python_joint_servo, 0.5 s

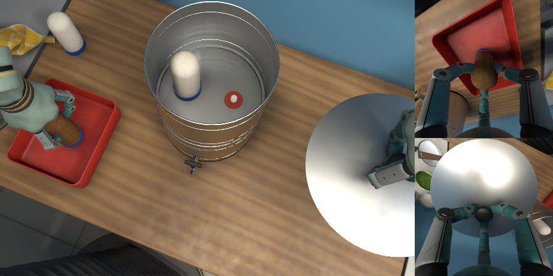R joints 102 36 -88 82 -125 124 93, 561 -230 365, 0 0 -100, 0 100 0, 22, tips 0 -20 146, 17 12 146, -14 9 146. L joints 85 59 -113 122 -131 81 152, 382 291 109, 0 0 -100, -30 95 0, 42, tips 0 30 146, 25 -13 146, -26 -14 146. Torso joints 441. Camera 368 -74 797, 21 13 -97, 54 -84 1
right.servo_j([1.779, 0.633, -1.539, 1.431, -2.185, 2.170, 1.624])
right.gripper.move(0.022)
right.move_thumb(0.000, -0.020, 0.146)
right.move_index(0.017, 0.012, 0.146)
right.move_middle(-0.014, 0.009, 0.146)
left.servo_j([1.492, 1.026, -1.980, 2.133, -2.284, 1.416, 2.646])
left.gripper.move(0.042)
left.move_thumb(0.000, 0.030, 0.146)
left.move_index(0.025, -0.013, 0.146)
left.move_middle(-0.026, -0.014, 0.146)
torso.move(0.441)

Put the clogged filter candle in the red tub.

right.servo_j([1.780, 0.633, -1.539, 1.430, -2.185, 2.172, 1.624])
right.gripper.move(0.007)
right.move_thumb(-0.002, 0.000, 0.136)
right.move_index(-0.010, -0.003, 0.128)
right.move_middle(0.012, -0.003, 0.129)
left.servo_j([1.476, 1.023, -1.980, 2.121, -2.291, 1.404, 2.648])
left.gripper.move(0.027)
left.move_thumb(0.001, 0.008, 0.137)
left.move_index(0.001, 0.003, 0.132)
left.move_middle(-0.003, 0.003, 0.134)
